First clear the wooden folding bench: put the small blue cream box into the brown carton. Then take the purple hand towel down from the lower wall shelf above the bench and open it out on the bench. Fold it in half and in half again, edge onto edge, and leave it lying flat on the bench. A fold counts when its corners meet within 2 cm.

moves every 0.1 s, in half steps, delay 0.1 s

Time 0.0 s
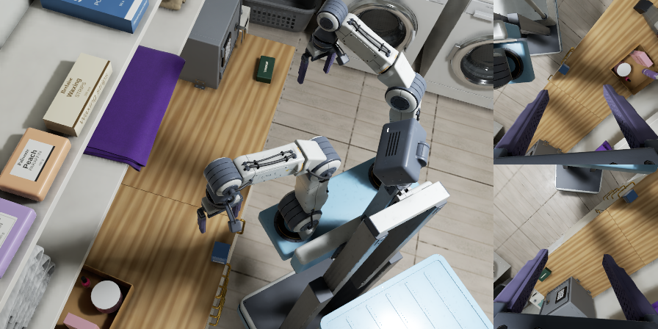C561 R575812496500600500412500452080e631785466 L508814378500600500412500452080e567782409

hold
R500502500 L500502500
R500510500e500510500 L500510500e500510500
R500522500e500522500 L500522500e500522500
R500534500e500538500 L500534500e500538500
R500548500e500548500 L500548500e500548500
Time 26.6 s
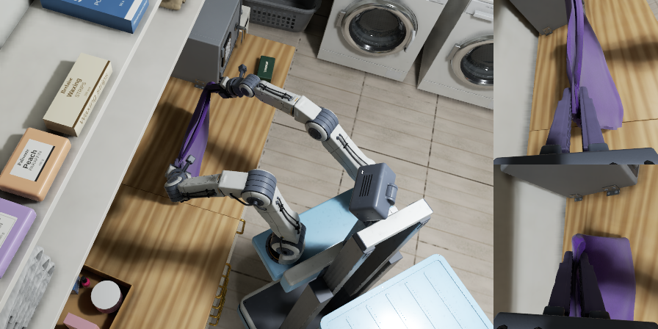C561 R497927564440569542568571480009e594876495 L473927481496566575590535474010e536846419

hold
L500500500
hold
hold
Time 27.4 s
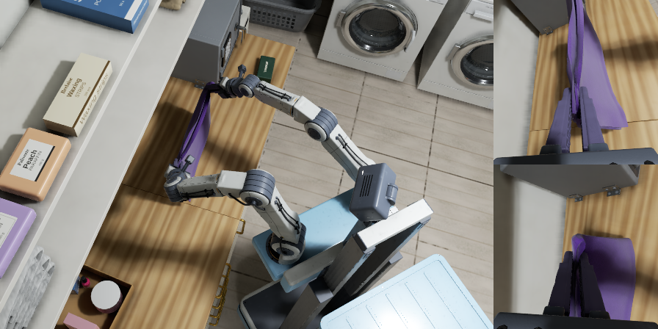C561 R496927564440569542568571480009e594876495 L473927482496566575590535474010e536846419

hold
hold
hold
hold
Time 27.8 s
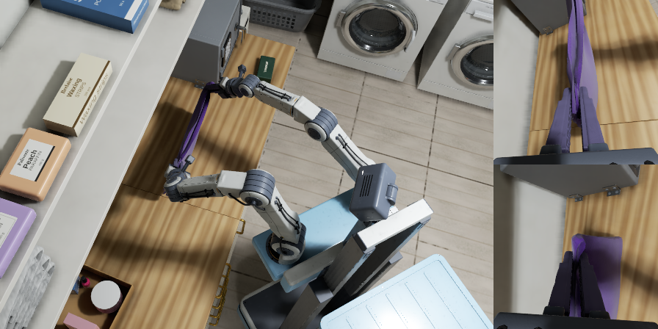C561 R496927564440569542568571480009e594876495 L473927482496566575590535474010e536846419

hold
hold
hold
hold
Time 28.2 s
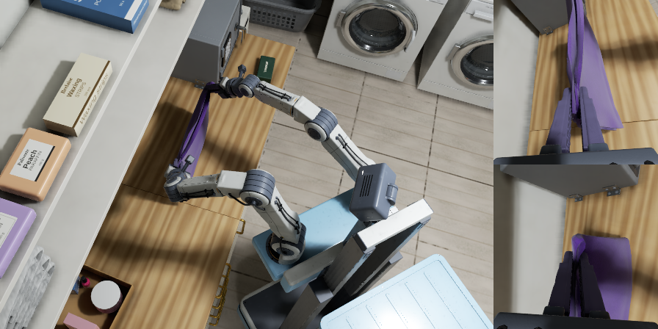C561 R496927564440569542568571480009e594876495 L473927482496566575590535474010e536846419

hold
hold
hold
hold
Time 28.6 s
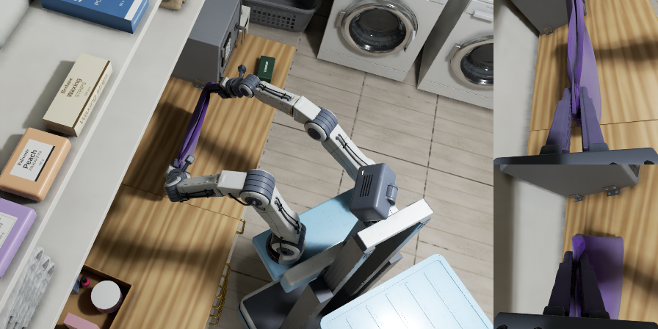C561 R496927564440569542568571480009e594876495 L473927482496566575590535474010e536846419

hold
hold
hold
hold
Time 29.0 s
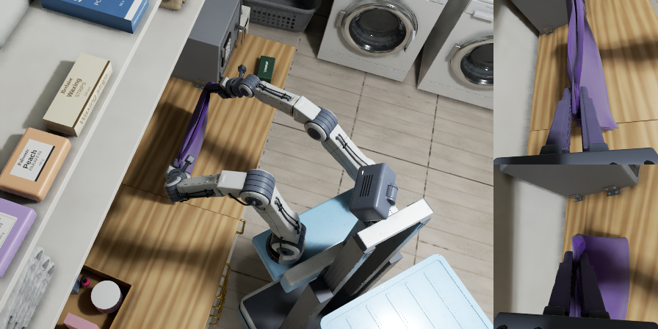C561 R496927564440569542568571480009e594876495 L473927482496566575590535474010e536846419

hold
hold
hold
hold
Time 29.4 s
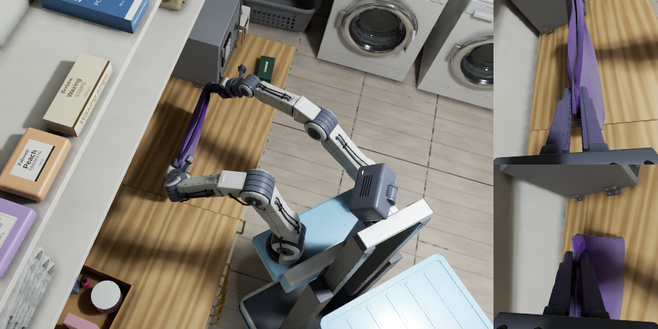C561 R496927564440569542568571480009e594876495 L473927482496566575590535474010e536846419

hold
hold
hold
hold
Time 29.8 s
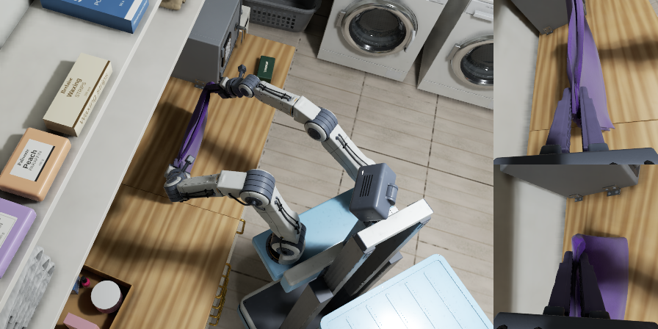C561 R496927564440569542568571480009e594876495 L473927482496566575590535474010e536846419

hold
R510540497498500492500 L510538497
R522578495494500487500 L519576494499500498500
R541608489491498478500 L539606490498500494500
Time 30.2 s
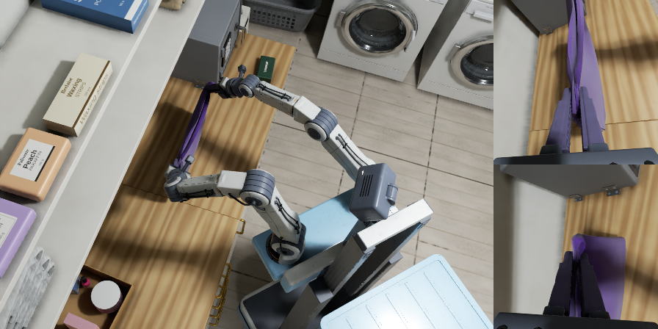C561 R497929564441570541569570480009e594877496 L473929481496566575590535474010e535846419

R560612483488498475500 L555610482496500489500
R577606477486496471500 L574604476495500485500
R586602474486496469500 L584600473495500483500
R590602473486496469500 L586600474495500483500
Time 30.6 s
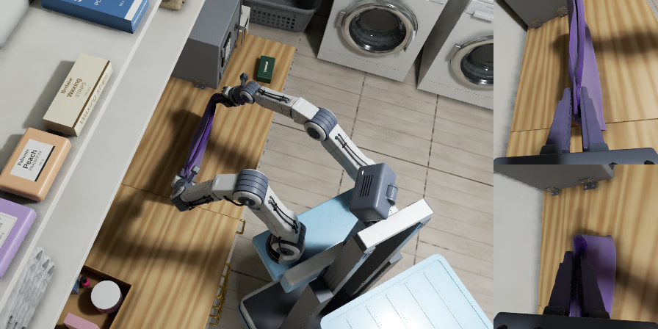C561 R506947562450579536577559477009e595876497 L482946479499567574592530474010e530849420

R590602473486496469500 L586600474495500483500
R588604474484498469500 L583602476495500483500
R588604474482498470500 L581604476495500483500
R586606474482496470500 L579606477495500483500
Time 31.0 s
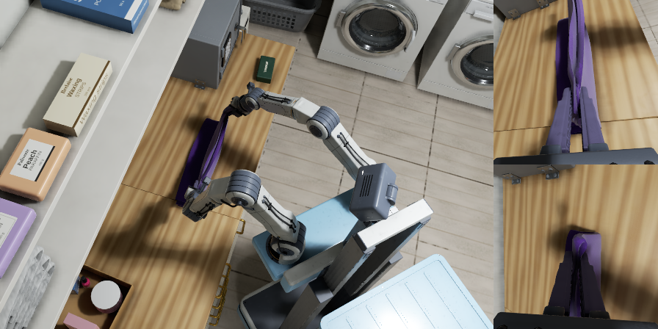C561 R520963558463588529586544475009e596876498 L495962475505569572594522473010e523854422

R584606475482496470500 L577608477495500483500
R583606476482496470500 L574608476495500483500
R581602476483496472500 L572604477493500485500
R563582480487498479500 L557584482
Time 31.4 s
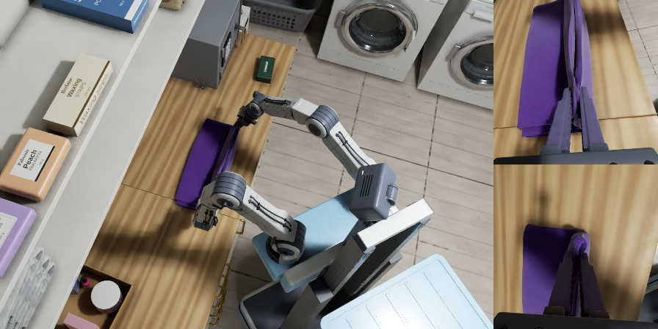C561 R531977554475594521591530473009e596879501 L505977472510570571595514473010e514861424

R546556485 L540558487
R525530492 L523534493499500496500
R513516496497500497535 L513518496499500496534
hold
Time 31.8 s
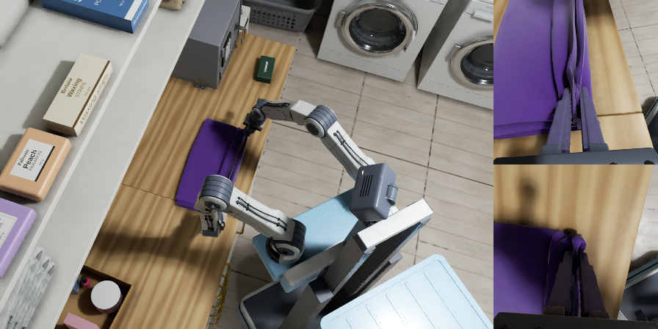C561 R540988552483597515594521473009e595883503 L513988470513570570596510473010e506870425

R502504499
hold
R502496499 L499496496
R505472496 L492476482
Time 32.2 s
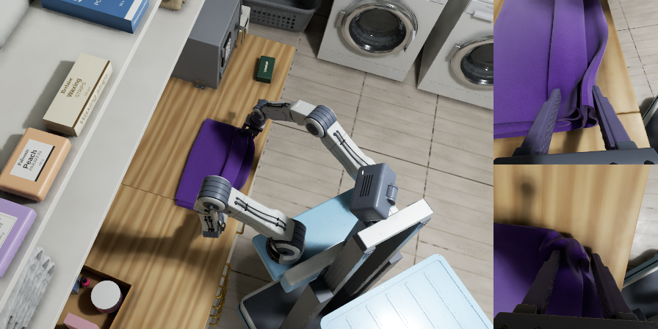C561 R540989552483598514594520473043e595883504 L514989470514570570596508473044e506871425

R510444493 L483452461
R513420489 L478432446
R512412479 L475424436498500501500
R503416444494502494500 L475424422484500501500
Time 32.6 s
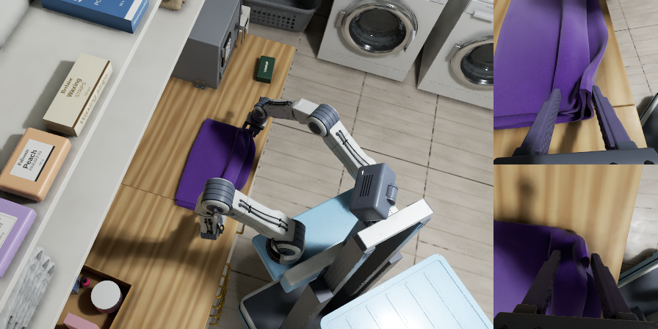C561 R542981551483598514594520473044e598876501 L511982464513570570596509473044e512862417

R490426402487506485500 L472428406467500502500
R477434371483508480500 L472432392454498502500
R472444354481510479500 L468438382448498502500
R470456346481508481500 L467444376447498504500
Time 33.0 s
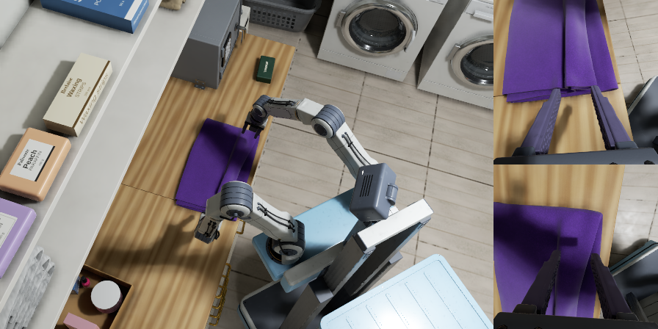C561 R540969536490599509594512469043e598869492 L507970450513581558596505472044e528849412

R468470342484506482500 L467448372449498506503
R466488341487502487500 L466456368452498509500
R464502341493498492500 L467460366455498510500
R462516342497494497500 L467466364455500510500
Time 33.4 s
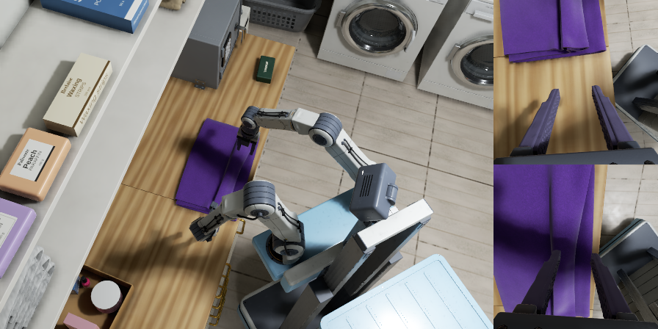C561 R536965515499600502594502465043e595867484 L503963433510592538596501472047e539844410

R463524344499492498503 L471472369457500512500
R463528344500492500500 L477482402469500508500
R463530344498494501500
R463530344498494501500
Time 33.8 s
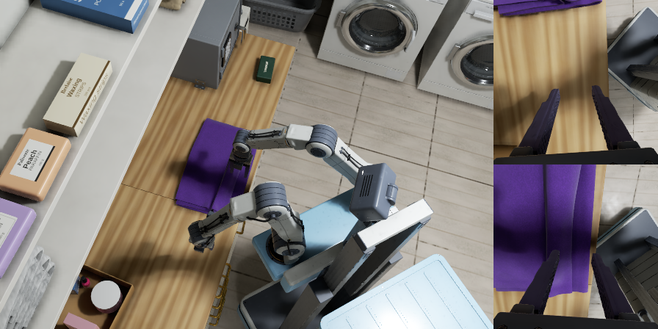C561 R529968487501600501595500469046e589867469 L498958411504599516596500473047e546842407

R463528352498494501500 L498498494
R474520393
R486510437
hold
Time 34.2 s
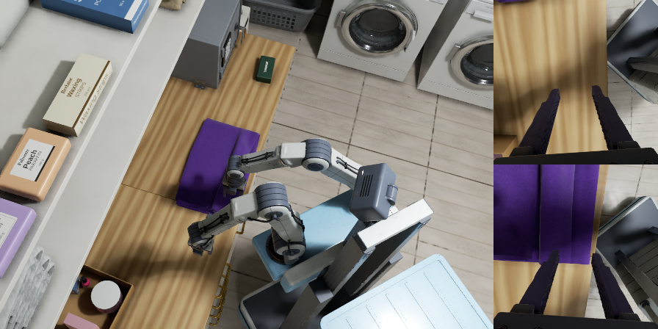C561 R524972466500600500596500472046e586870460 L498958410504599514596500473047e546842408

L500500500
hold
R500500500
R496508501
R484548501
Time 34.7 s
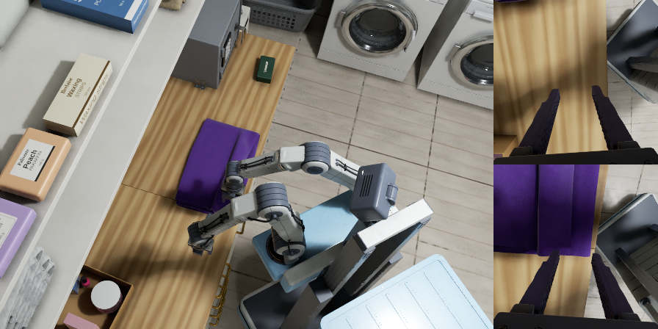C561 R523973464500600500596500472046e586870460 L498958410504599513596500473047e546842408

R470590499
R470608499
R479600498
R489568499
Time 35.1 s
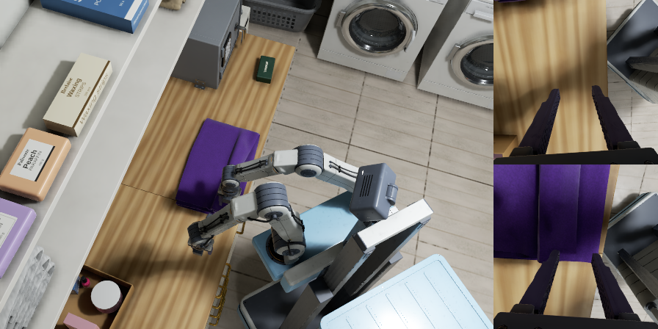C561 R520985464501600500596499472046e579881460 L498958410504599513596500473047e546842408

R494540500501500502489
R492518501
R488508502500498500479
R485504505
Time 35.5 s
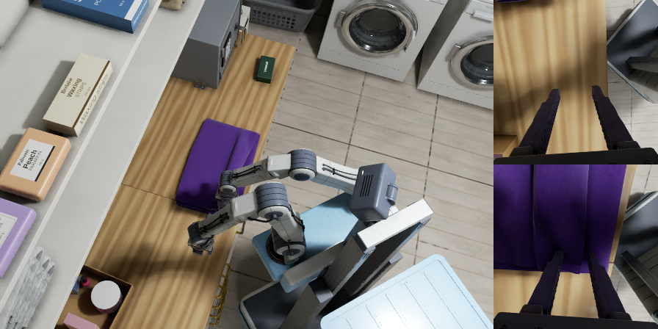C561 R518991464500600500596500472036e577884460 L498958410504599513596500473047e546842408

R483502505500500500490
R481502506500500500490
R481502506500500500493
R485500505500500500493
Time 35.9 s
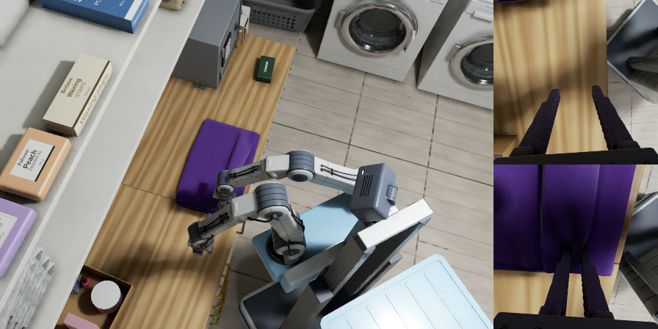C561 R516992464500600500596500472014e576886460 L498958410504599513596500473047e546842408

R489502504500500500495
R494502502500500500495
hold
hold
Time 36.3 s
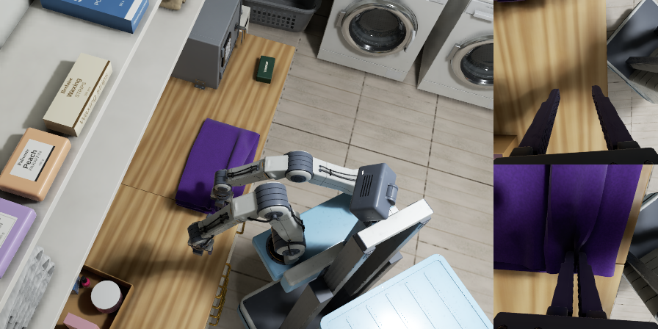C561 R514992465500600500596500473005e575888461 L498958410504599513596500473047e546842408

hold
R499490504
R501472510500502500500
R504432526500514500500
R507394542500528500500
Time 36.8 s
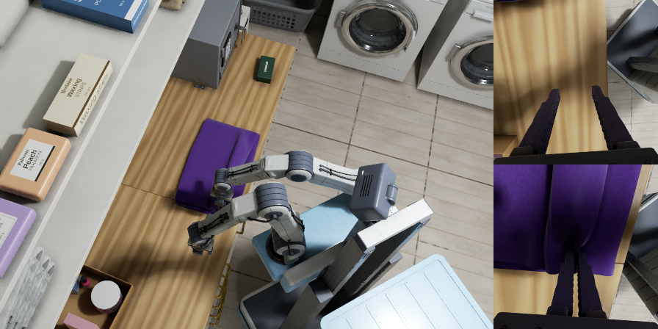C561 R514990466500600500596500472005e576887461 L498958410504599513596500473047e546842408

R509362554500540500500
R511352560500544500500
R514350565500546500500
R516352570500546500500
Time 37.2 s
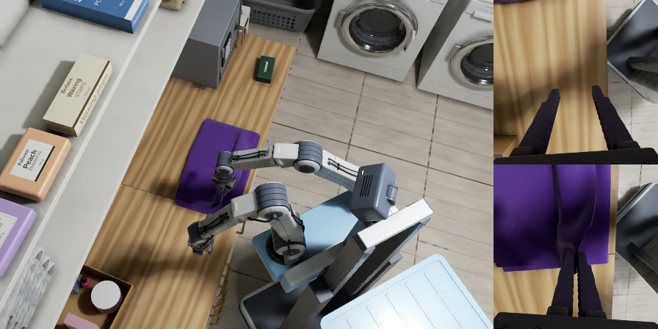C561 R515966475500600500587500451005e583875465 L498958410504599513596500473047e546842408

R520362576499550503500
R521372579497558505500
R522386581497570511500
R522398583497580518500
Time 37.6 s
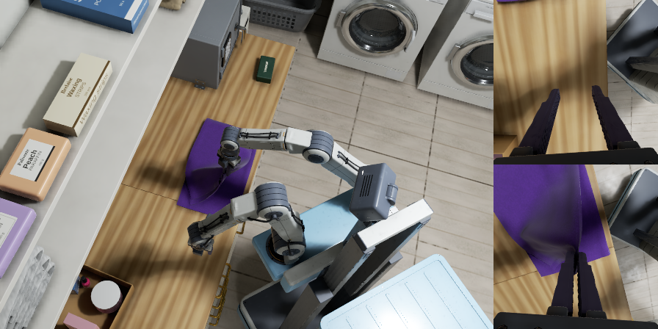C561 R518945487497600499568502427005e590867470 L498958410504599514596500473047e546842408

R525408584498588521500
R526412588497590522500
R528414594497592522500
R530416600497592522500
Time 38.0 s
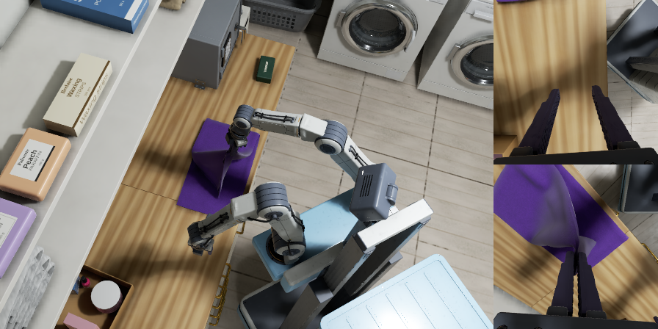C561 R522931501485599502526506404005e600859474 L498958410504599514596500473047e546842408

R533420603497592524500
R536424606497592524500
R539430607497594522500
R540436607494594521500 L504498507498500501500
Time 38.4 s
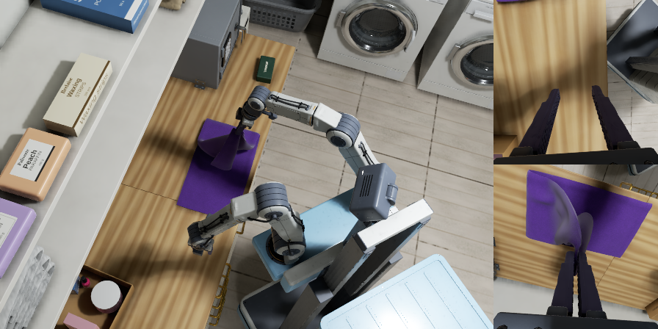C561 R527920515476597509482505402005e606855477 L498958410504599514596500473047e546842408

R542444606492594520500 L519492540495500504500
R546450605487592519500 L536484581489500506500
R549456606485592519500 L551478612486500509500
R549462606485592519500 L559476626484500509500
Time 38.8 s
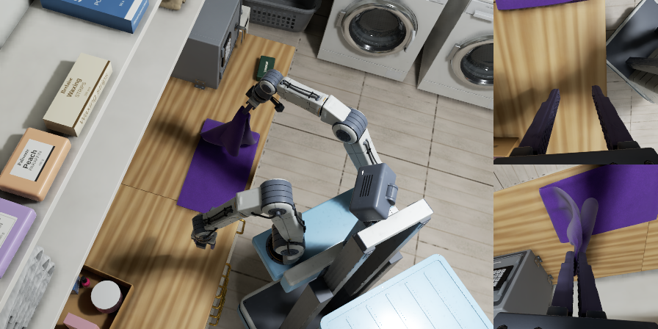C561 R533912532473595517437496423004e611853480 L501957417502599510596501473047e549841410

R551466606485592518500 L568474627485500511500
R553470605483592518500 L576474627485500511497
R553474607483592518500 L583474622485498511500
R553476607483594518500 L588474619484498509500
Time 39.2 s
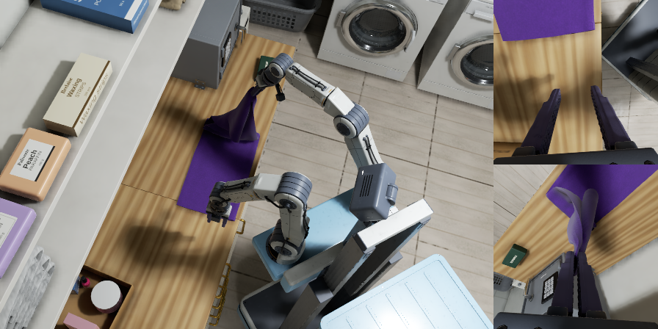C561 R542906551473594522407481469004e614855488 L513952439495600499596505472044e563838414

R553476607483594518500 L593474613486498509500
R551476601485588518500 L592474605486500509500
R538484574490564514500 L569480577
R522490541494538508500 L541488543
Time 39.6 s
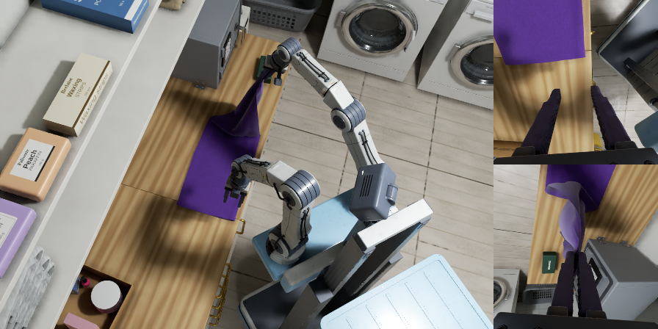C561 R550902567476594526406471517004e613860497 L526948456490599491596507472044e566838416

hold
hold
hold
hold
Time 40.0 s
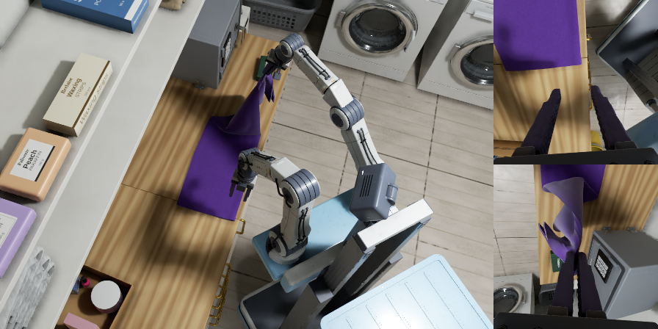C561 R551902569477593527408470524004e613861498 L528948458490599490596507472044e566838416

hold
R500502500 L500504500
R500512500e502510499 L500512500e499512503
R500526500e502526499 L500528500e499528503
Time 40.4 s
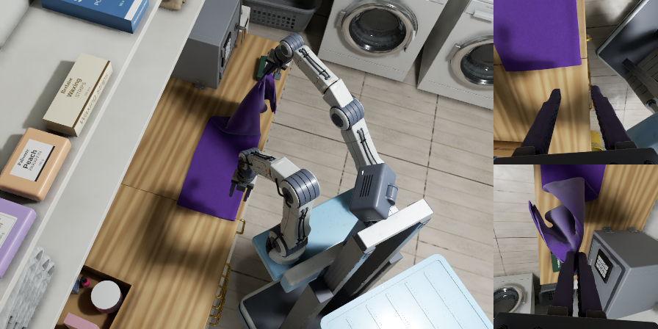C561 R551902569477593527408470523004e613862498 L528948458490599491596507472044e566839417

R500544500e501540497 L500546500e499544503
R500560500e503546497 L500562500e496552508
R502562499e503550497 L500562500e496556508
R502560499e503552497 L500560500e497556505
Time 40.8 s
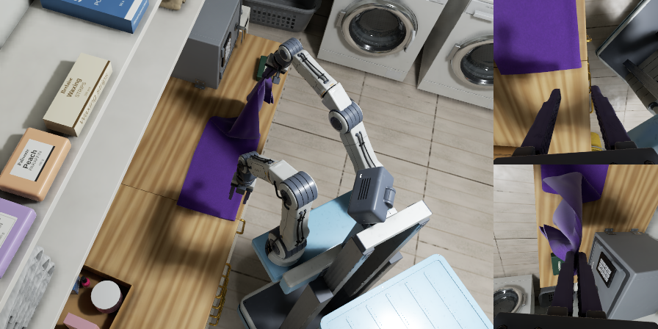C561 R551909569477593527407470523004e613866498 L528955458490599491596507472044e566844417

R500556500e502554499 L500554500e500556500
R500554500e500554500 L500554500e500556500
R500554500e500554500 L500552500e500556500
R500554500e500554500 L500554500e500556500
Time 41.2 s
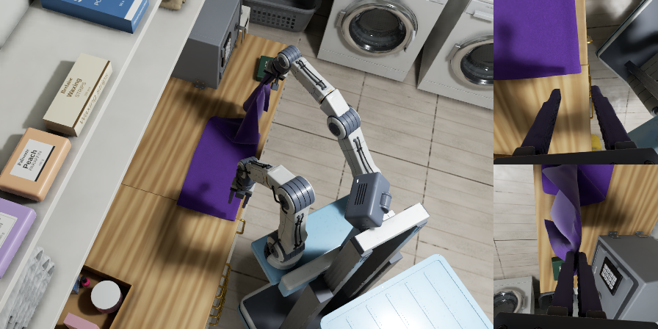C561 R551919569476593527408470523004e613877498 L528965458490599491596507472044e565854418

R500554500e500554500 L500554500e500556500
R500554500e500554500 L500554500e500556500
R499552498e500554500 L500552500e500556500
R499544498e499558503 L500544500e504554494
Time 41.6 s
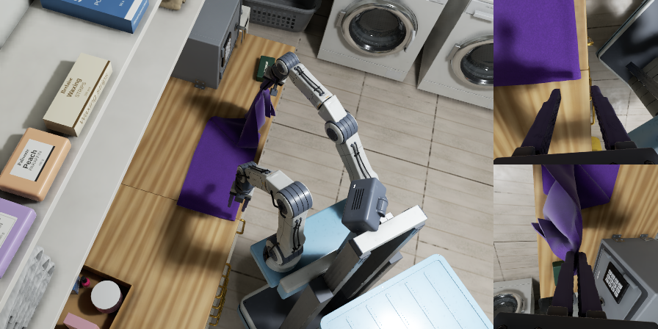C561 R551928569477593527408470523004e613885498 L528974458490599491596507472044e565863418

R500530500e499548503 L500530500e506544492
Re499532503
hold
hold
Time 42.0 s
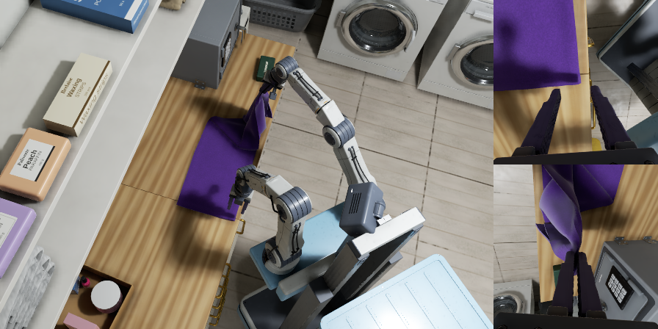C561 R551932569476593527408470523004e613891498 L528977458490599491596507472044e566868416

hold
hold
hold
hold
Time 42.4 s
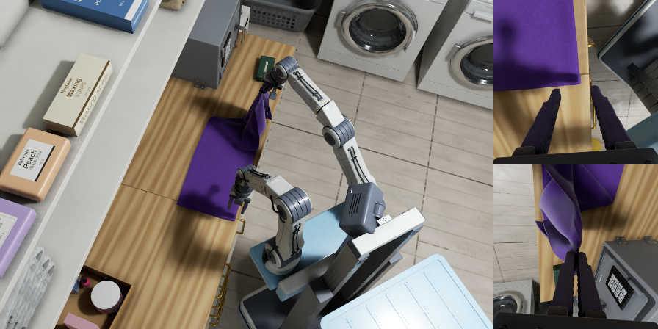C561 R551932569477593527408470523004e613891498 L528978458490599491596507472044e566868416

L498542501498498501500
L494580502
L494598502
L496588501
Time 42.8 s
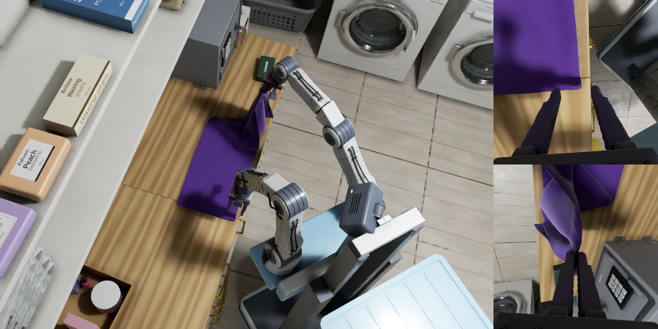C561 R551932569477593527407470523004e613891498 L528987458490599489596507473044e561869424

L500558500
L500534500500500500488
L494514502
L490506503500500500489
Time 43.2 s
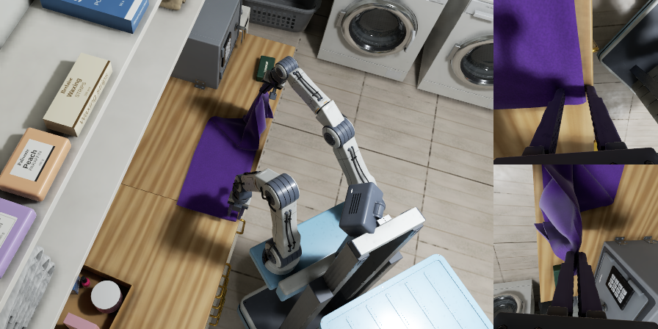C561 R551932569477593527407470523004e613891498 L527994458490599489596507473032e558871429

L485502505
L485502505500500500490
L482502504
L482502504500500500495
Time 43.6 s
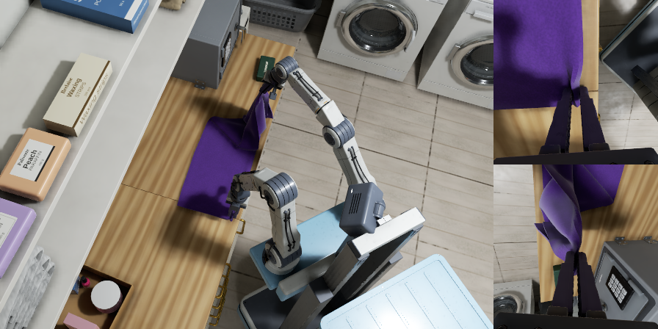C561 R551932569477593527407470523004e613891498 L525994459490599489596507473011e556871430

L486502502500500500495
L490502503
hold
hold
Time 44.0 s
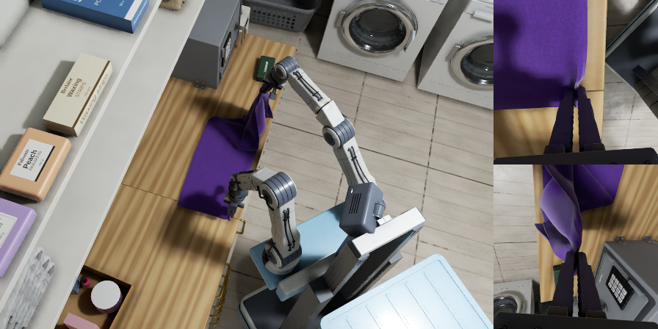C561 R551932569477593527407470523004e613891498 L524994460490599489596507473006e555872431

L498502501500500500490
hold
hold
R509488495501500497500 L499488498
R516478491504500494500 L496470495
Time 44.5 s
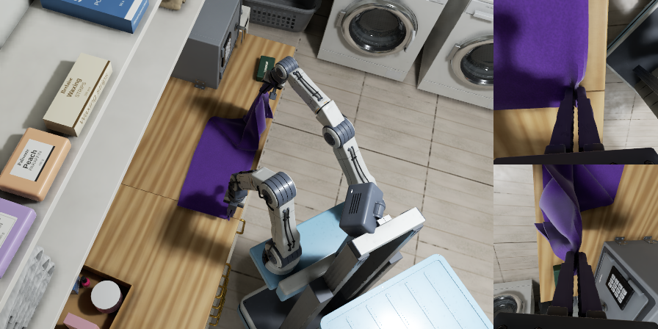C561 R551932569477593527407470523004e613891498 L523994460490599489596507473005e555872431

R523468486508500493500 L484438478503500497500
R525464486508500491500 L471410457505500496500
R525464486508502491500 L460390441506500494500
R525462486508502491500 L457382432506500492500
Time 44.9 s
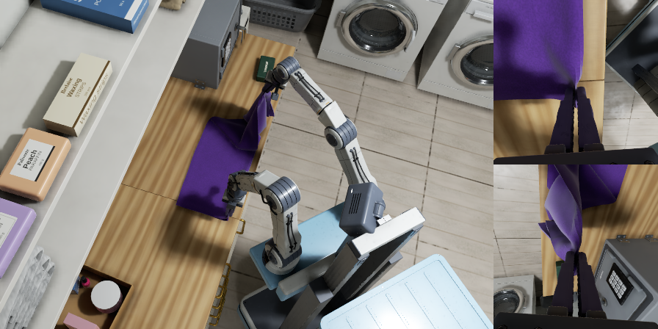C561 R554928567479593530407472522004e614889496 L521986457491599491596506473004e559870424

R525466486508500491500 L456380428506500492500
R524466488508500491500 L457380424506500492500
R522470491508500491500 L460382420506500492500
R520472491506500492500 L462384415506500492500
